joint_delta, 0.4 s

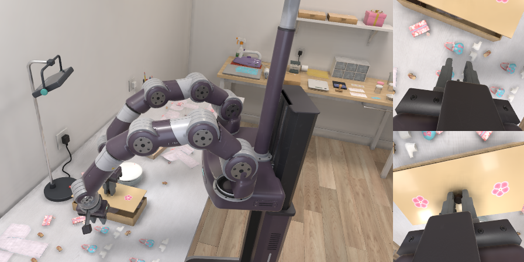R joints -19 57 25 63 0 36 -55, 518 -29 90, 0 0 -100, 96 -27 0, 17. L joints 4 49 40 56 32 44 -125, 517 139 104, -4 -37 -93, -99 10 0, 26. Torso joints 755. Base. Camera 233 968 986, -4 -86 -51, -100 1 7

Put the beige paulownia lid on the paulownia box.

R500504500498500499500491 B500500500
